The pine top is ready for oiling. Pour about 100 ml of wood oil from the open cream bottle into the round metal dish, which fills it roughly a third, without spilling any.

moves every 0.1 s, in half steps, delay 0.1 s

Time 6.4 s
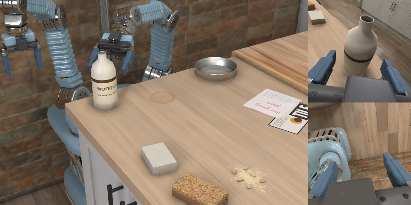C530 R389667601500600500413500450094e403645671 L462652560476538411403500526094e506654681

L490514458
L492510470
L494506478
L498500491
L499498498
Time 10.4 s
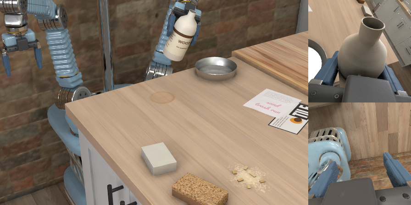C530 R390667601500600500413500450094e403645671 L521644607480542411410456499074e526649733

L507504508507498539500
L503508503509500537500
L500508503509502537500
L501510502509500537500
L500512503509500537500
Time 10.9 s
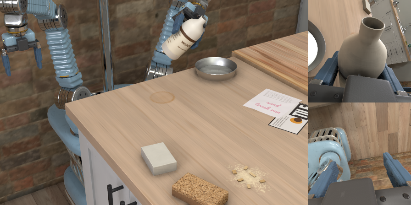C530 R390667601500600500413500450094e403645671 L523646609467539414430429495074e527649733

L498514501509500537500
L498514501507500536500
L498512501508500533500
L497510503506500529500
L500510503505500524500
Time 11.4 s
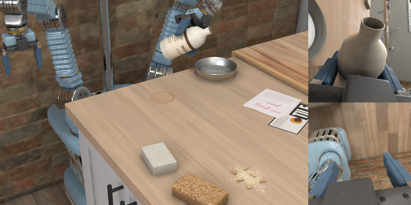C530 R390667601500600500413500450094e403645671 L523650609455533417455411489074e528650732

L500504503503500516500
hold
hold
hold
hold
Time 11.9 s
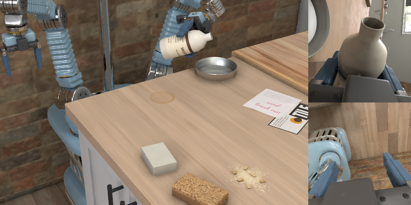C530 R390667601500600500413500450094e403645671 L523651609453531417463408487074e528650732

hold
L497498503
hold
hold
L498496501
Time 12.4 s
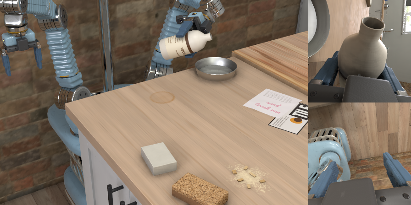C530 R390667601500600500413500450094e403645671 L522651609453531417463408487074e528650732

hold
hold
L498500501503500516500
L498502501506500529500
L498502501507500536500
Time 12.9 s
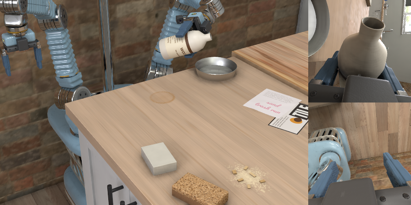C530 R390667601500600500413500450094e403645671 L522652608451529418469406486074e528650732

L497500503507500536500
L497498503508502530500
L500496503505500524500
L501494502503500516500
L500492503502500511500
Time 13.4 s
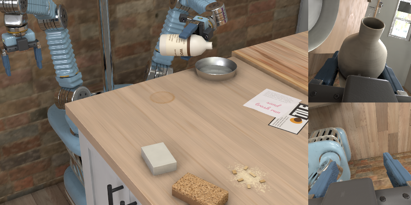C530 R390667601500600500413500450094e403645671 L522653608444520419494402480074e529650731

L500494503501500507500
L500494503500500506500
L498496501500500503500
hold
hold
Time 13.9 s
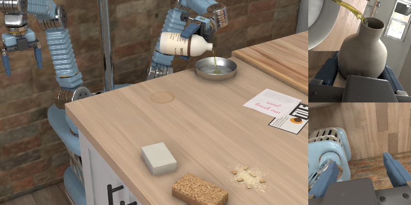C530 R390667601500600500413500450094e403645671 L522652608443518420499402479074e529650731

L500496503
hold
hold
hold
hold
